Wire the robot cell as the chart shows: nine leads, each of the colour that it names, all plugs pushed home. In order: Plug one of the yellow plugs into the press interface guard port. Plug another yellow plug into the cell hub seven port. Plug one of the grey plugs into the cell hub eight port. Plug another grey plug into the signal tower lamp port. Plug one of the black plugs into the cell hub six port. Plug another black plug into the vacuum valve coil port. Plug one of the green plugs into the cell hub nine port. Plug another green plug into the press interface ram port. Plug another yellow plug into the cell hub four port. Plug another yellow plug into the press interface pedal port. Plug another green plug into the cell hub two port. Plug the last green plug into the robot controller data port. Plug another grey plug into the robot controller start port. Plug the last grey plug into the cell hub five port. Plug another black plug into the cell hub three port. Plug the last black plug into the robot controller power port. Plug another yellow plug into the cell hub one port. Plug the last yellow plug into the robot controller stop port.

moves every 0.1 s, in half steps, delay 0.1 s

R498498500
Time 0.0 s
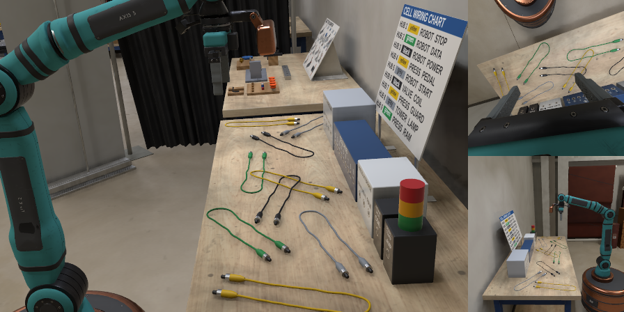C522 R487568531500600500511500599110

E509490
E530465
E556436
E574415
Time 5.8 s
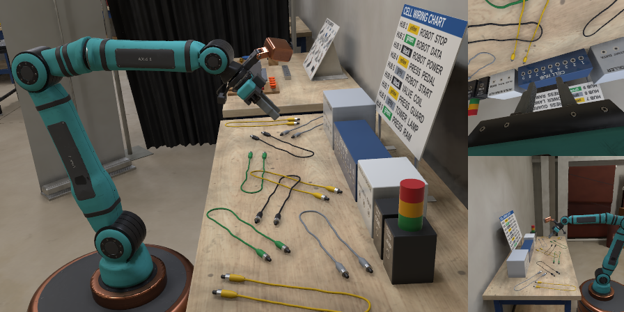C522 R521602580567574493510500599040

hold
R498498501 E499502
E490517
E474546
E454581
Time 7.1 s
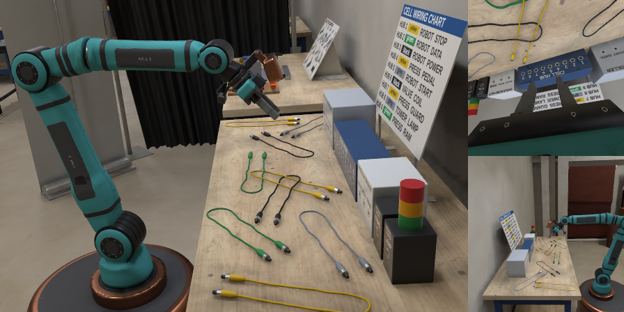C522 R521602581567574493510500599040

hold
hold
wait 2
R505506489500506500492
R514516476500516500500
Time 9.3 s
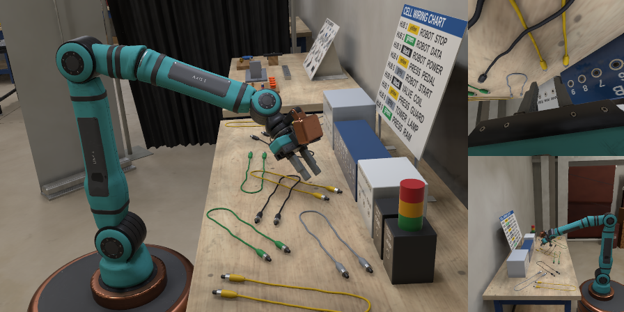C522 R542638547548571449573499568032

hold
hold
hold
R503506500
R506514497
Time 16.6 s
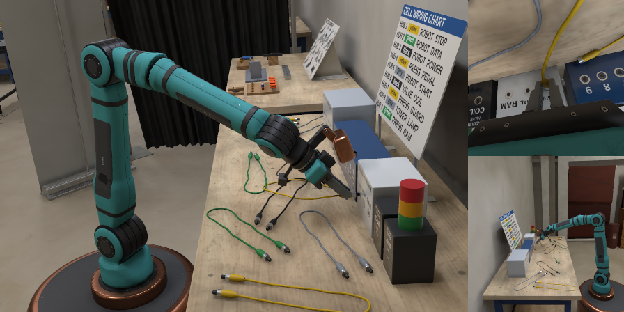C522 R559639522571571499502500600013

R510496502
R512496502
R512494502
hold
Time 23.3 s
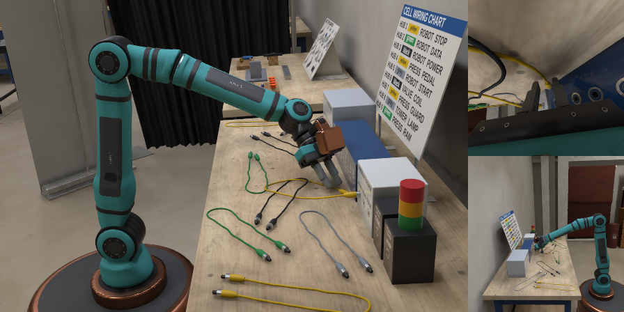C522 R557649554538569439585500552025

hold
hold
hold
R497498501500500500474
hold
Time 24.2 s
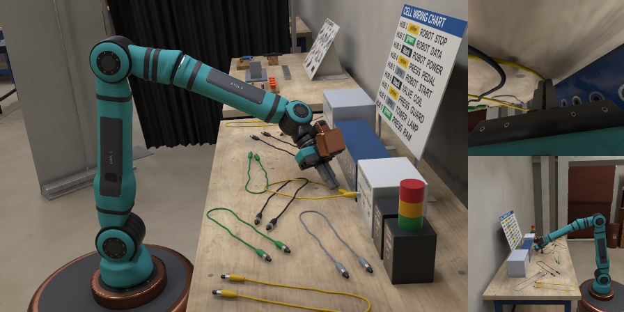C522 R557650554538569439585500552003

hold
R493496507
R487494518500498500500
R477492526500490500500
R472492527500480500500
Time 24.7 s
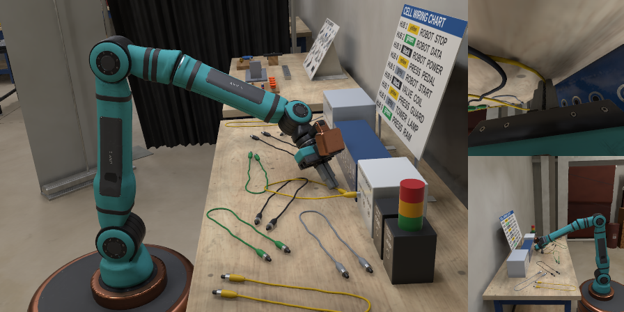C522 R556650555538569439585500553003

R470494521500470500500
R473494515503464499500
R473496510503462500500
R472494508502460501500
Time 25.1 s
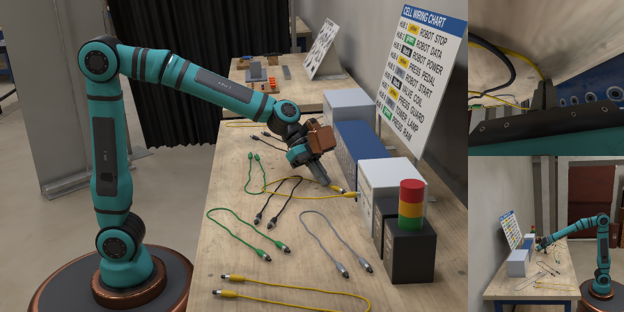C522 R552649559546570445577500564003

R469496510500460500500
R467498509500460500500
R471498509502464499500
R476498508502468499500
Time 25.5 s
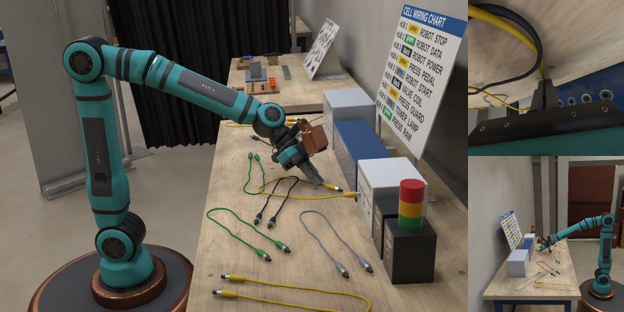C522 R547649561557570457560500580003

R483498507500474500500
R485498507500480500500
R490498503
hold
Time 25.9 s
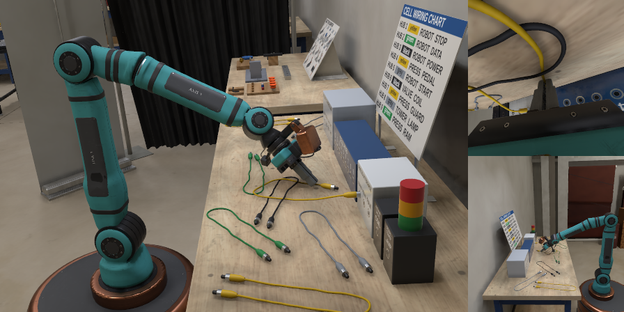C522 R544649562563570468546500589003

hold
hold
hold
R498498501500500500525
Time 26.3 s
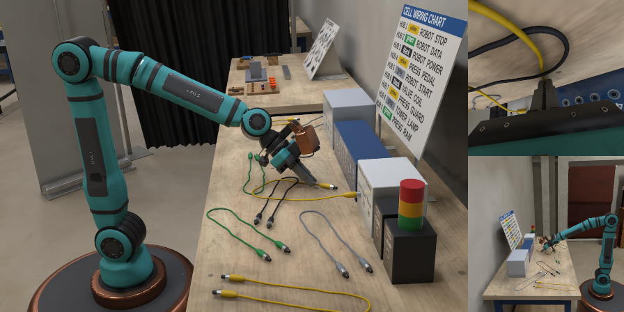C522 R543649562564570469544500590003

hold
hold
hold
hold
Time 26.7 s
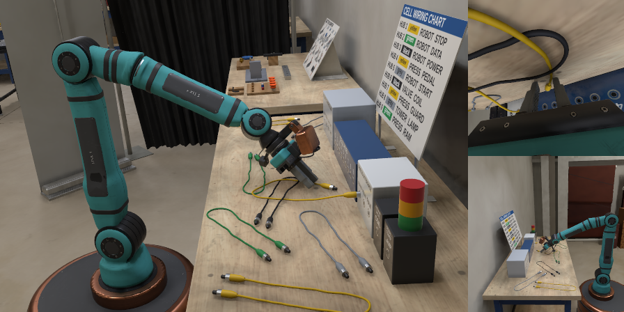C522 R543649562564570469544500590028

hold
hold
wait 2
R505498497500506500500
R513496494501512502500
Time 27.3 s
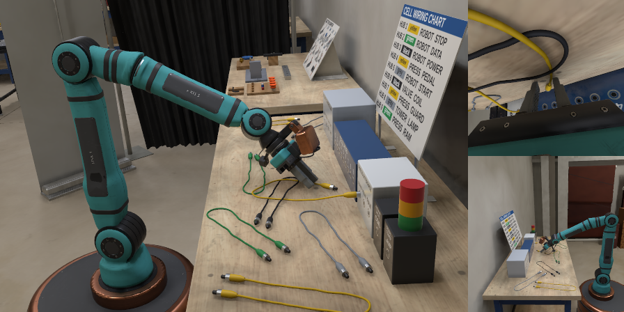C522 R543649562564570469544500590028

R522496491501522502500
R532496488500528500500
R537500484500530500500
R539500483499526498500
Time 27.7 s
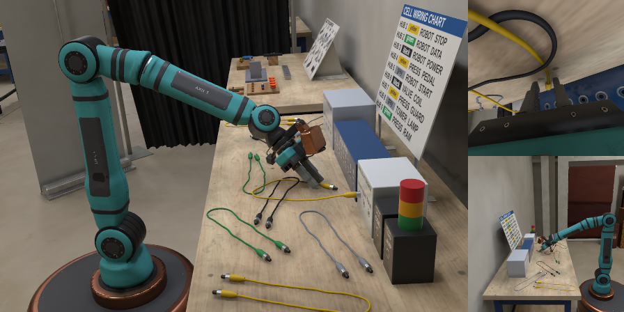C522 R547649561560571463553500585028

R529502485500518500500
R519500488
hold
hold
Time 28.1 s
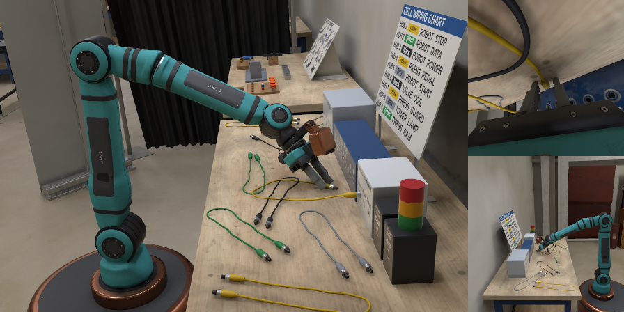C522 R552650558555571456563500578028

R500498500
R500498500
hold
hold
R497498500500500500472
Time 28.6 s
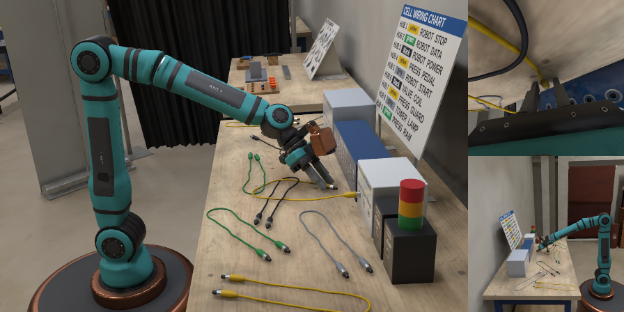C522 R553650558555571456563500578028

hold
hold
hold
hold
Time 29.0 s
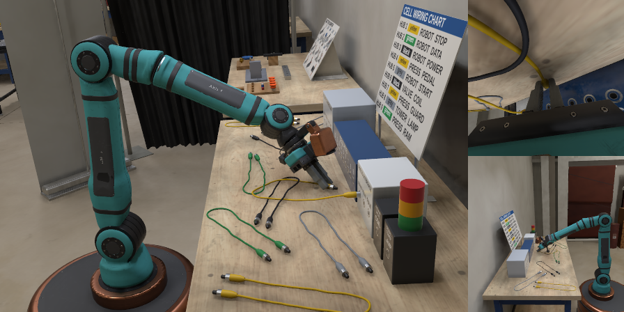C522 R553650558555571456563500578013

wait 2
R498482501
R496466501500498500500
R495452504499488498500
R494450505499478498500
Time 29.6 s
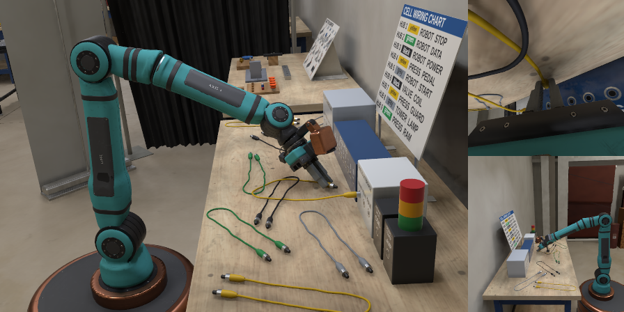C522 R553648558555571456563500578013

R498462507500468500500
R501476504500462500500
R503484505500460500500
R501488506500460500500
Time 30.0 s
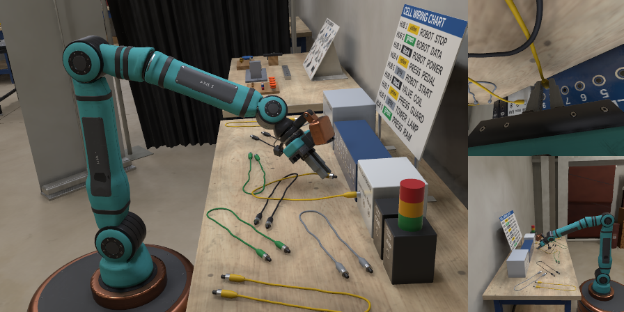C522 R552642559561571465550500587013

R501488506500460500500
R501488506499460498500
R500488506499460498500
R502490508499460498500
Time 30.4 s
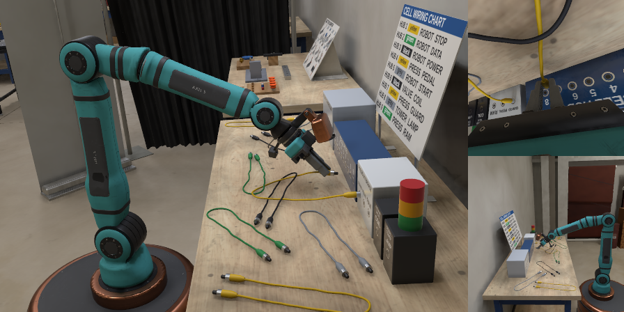C522 R553640560567571480528500596013

R508490506500462498500
R513492506500466498500
R521496504500478500500
R526500502500488500500
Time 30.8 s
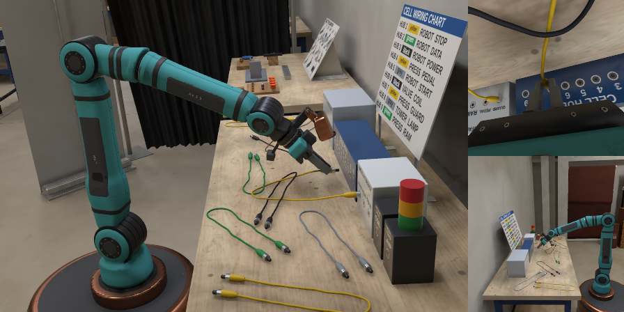C522 R554639561571571495507500600013

R520500501
hold
hold
hold
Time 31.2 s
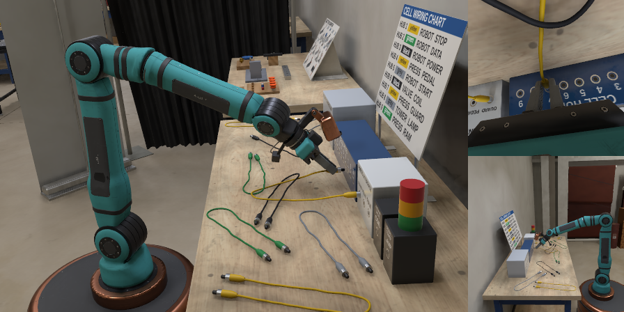C522 R558639561571571498502500600013

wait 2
R504496502
R508496502
R510496502
R510496500
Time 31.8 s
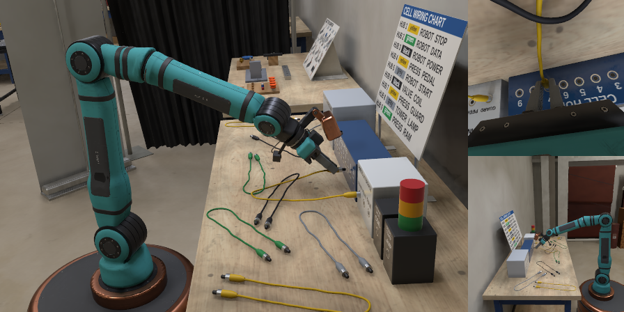C522 R558639561571571498502500600013

R510496500
R510496500
R510498500
R512498500
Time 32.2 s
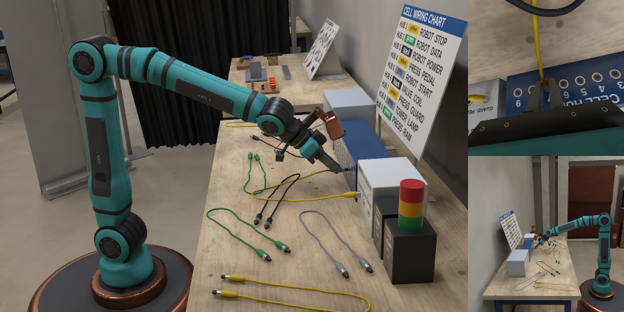C522 R560639561570571499502500600013

R514498500500500498500
R514498500
R516498500500500496500
R518498500
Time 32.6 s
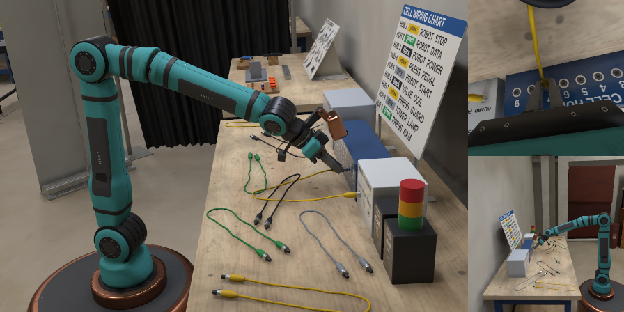C522 R562639561570571499501500600013

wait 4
R506496500
R502496500
R498494500500500498500
R494494500
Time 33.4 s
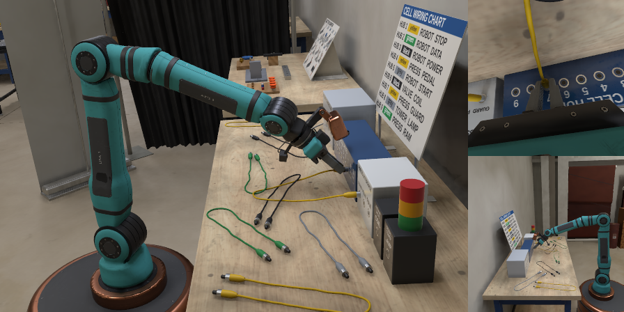C522 R563639561571571499501500600013

R494494500500500500500
hold
hold
hold
R496494500500502500515
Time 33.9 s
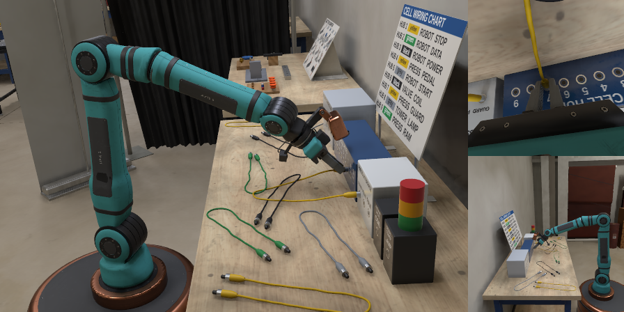C522 R563639561570571499501500600013

hold
hold
hold
R496496500
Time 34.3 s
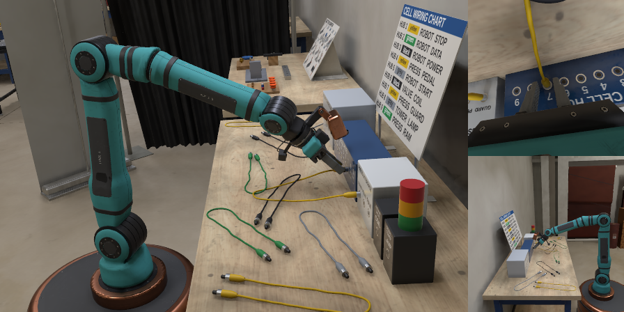C522 R562639561570571498502500600028

R486482502
R474464499
R459448475500508498500
R451444445500518498500
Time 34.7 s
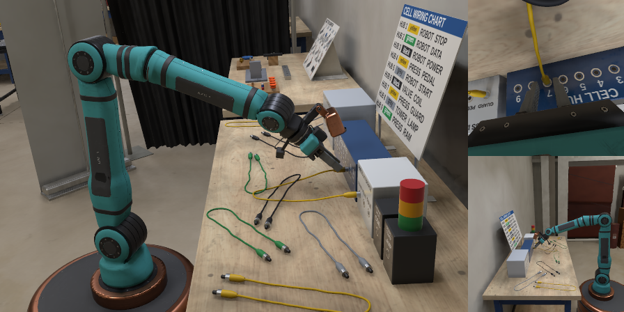C522 R560636560570571498502500600028

R451450416502528500500
R457460396502534500500
R464470385502536500500
R465476378500538500500
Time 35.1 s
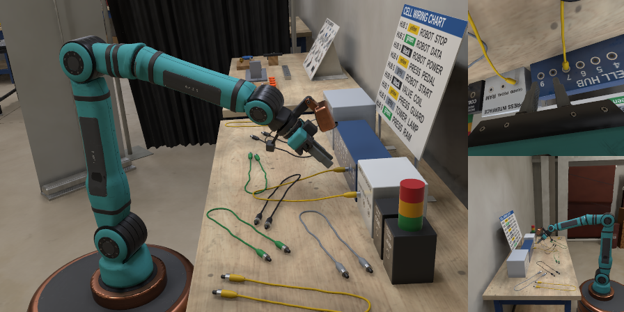C522 R552628546570571488518499598028

R464474375500540500500
R462470373500540500500
R470476375502542499500
R477486376501544497500
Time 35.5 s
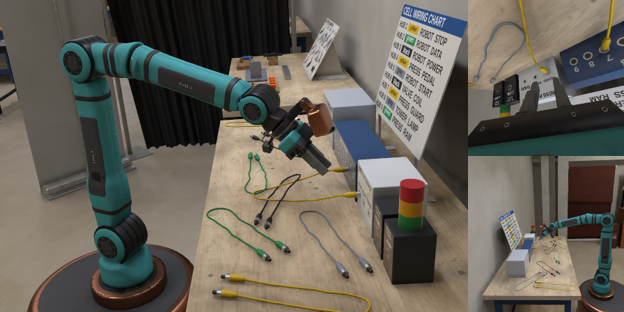C522 R547623526566571474539498592028

R495502379501544497500
R509510382501544497500
R518518381501544497500
R523520381500544497500
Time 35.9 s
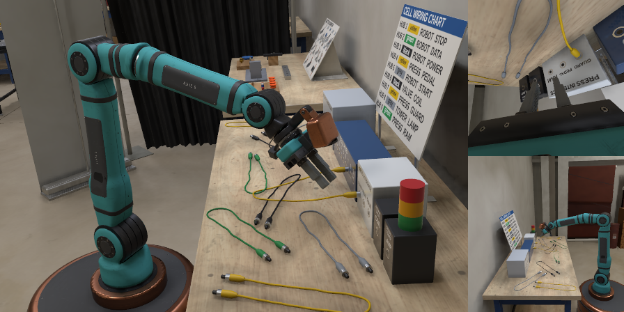C522 R545624508560571462558496582028

R523520379500544497500
R525518379500544497500
R523518381498544496500
R519522388498544496500
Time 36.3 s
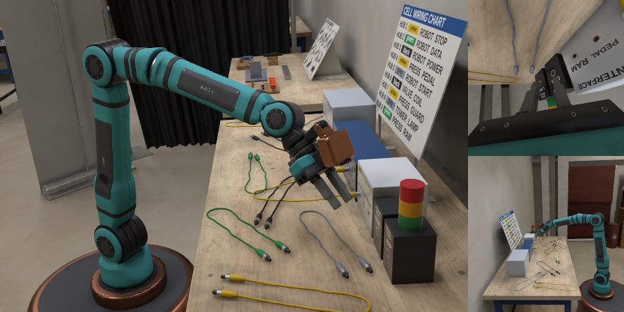C522 R550627485548570447578494562028

R514532401498538496500
R512542419498530499500
R508548449498518499500
R504546475
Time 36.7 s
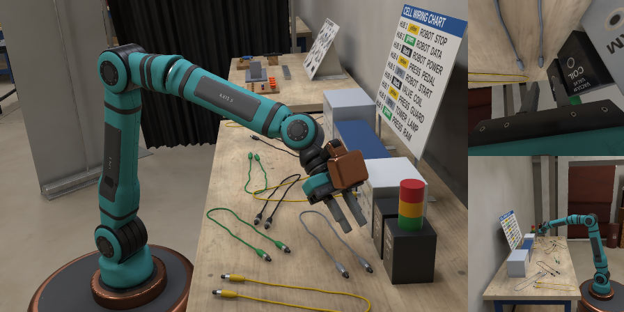C522 R553633469537570438589492545028

R499528493
hold
R499502502
hold
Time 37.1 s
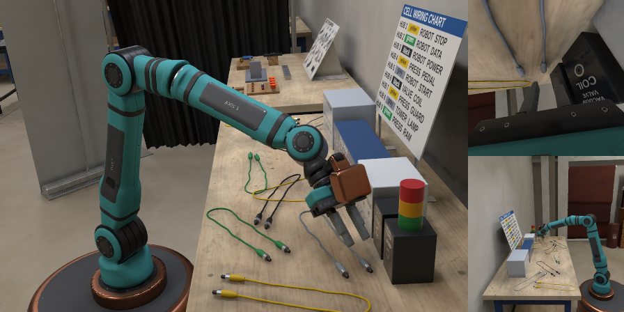C522 R553639467536569437590492543028

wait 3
R498496504
hold
hold
R501504498500502500500
R504512495
R510526489500504500500
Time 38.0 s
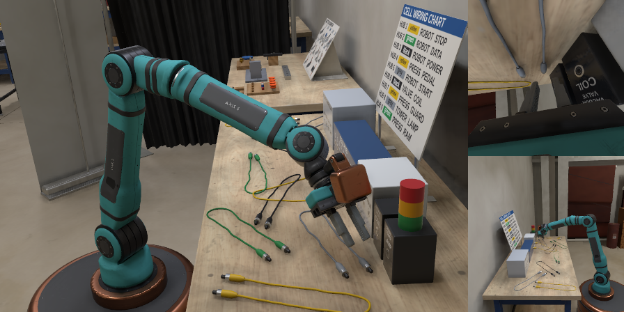C522 R553639467535569437590492542028

R511534485500504500500
R511540485500504500500
R508540488500504500500
R505532493
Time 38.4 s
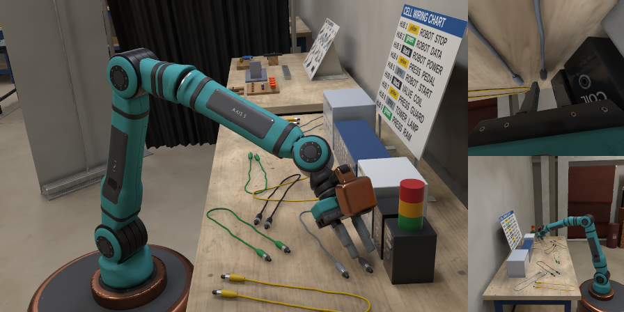C522 R555645464534569437591492540028

R503520499
R500510500
hold
hold
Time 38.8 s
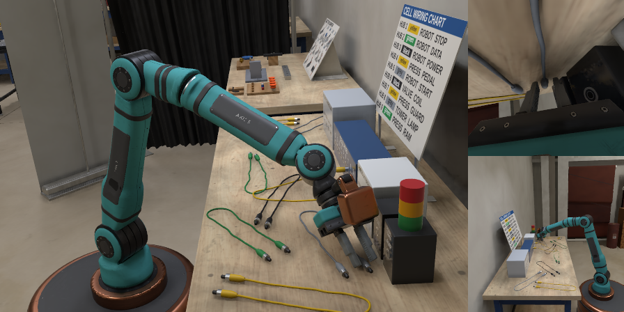C522 R556649463533569436592492540028

hold
R499496502500500500472
hold
hold
hold
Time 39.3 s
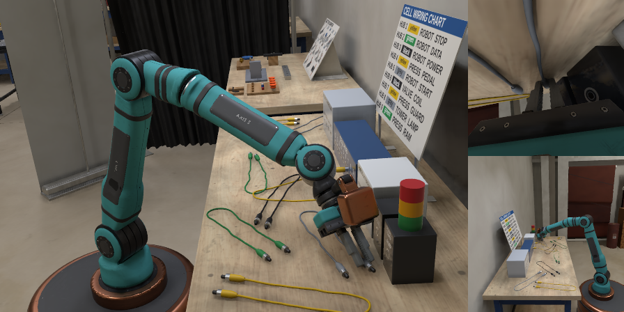C522 R556650463533570436592492540013

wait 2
R495480507
R492460514
R485440535497490501500
R478434556499480502500
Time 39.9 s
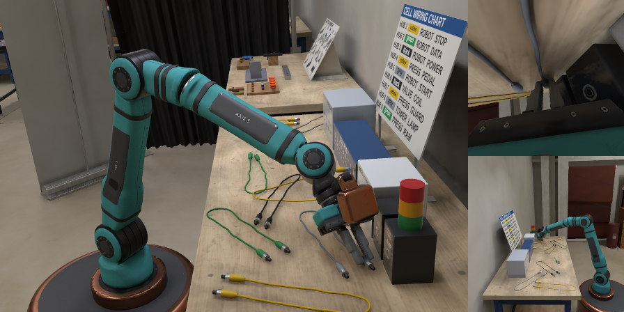C522 R556647464533570436592492539013

R471442577499470502500
R468454589499462502500
R468464594499458502500
R469466593499456502500
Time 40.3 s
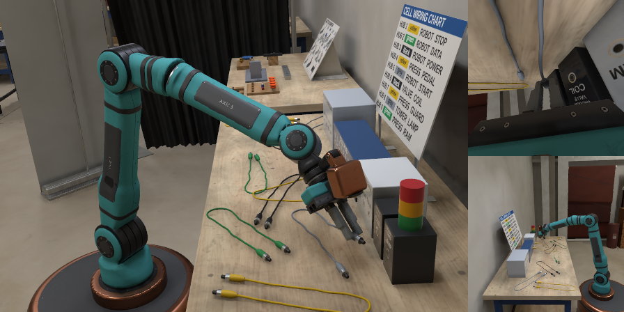C522 R552639473540569440586494550013

R470466591499456502500
R470468591499456502500
R470472592499456501500
R472476594499456501500
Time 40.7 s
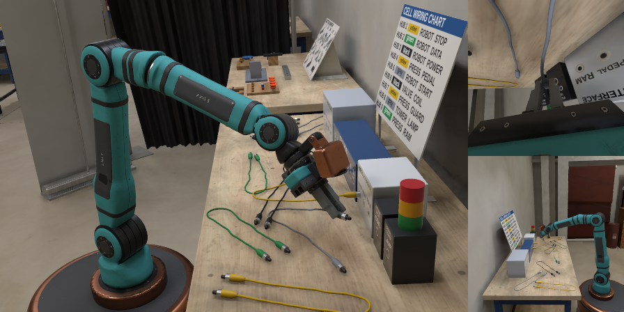C522 R547633490554569452569496572013

R475484600498456501500
R483490608498456501500
R493496614498456501500
R503502618498458501500
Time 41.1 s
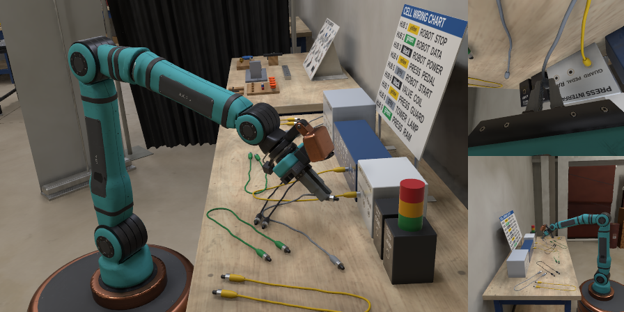C522 R543630506564569466549498587013

R510504620498458501500
R511506621498458501500
R513506621498460501500
R515512620500462500500
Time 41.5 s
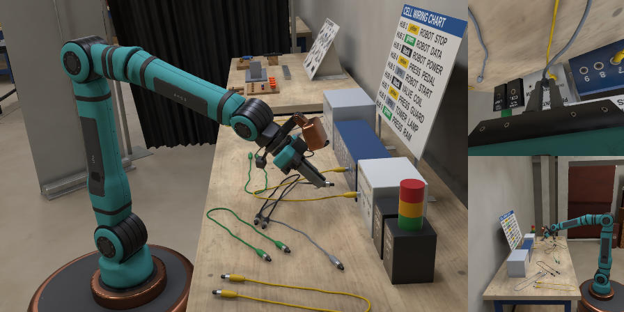C522 R543631523569569479530499595013

R525524613500466500500
R536534604500472502500
R547536587502478502500
R552530568502484502500
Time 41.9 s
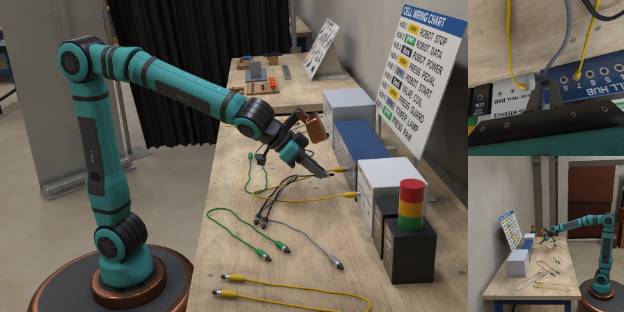C522 R548634544572569494508501600013

R550518540
R543510519
R526502506
R512500502
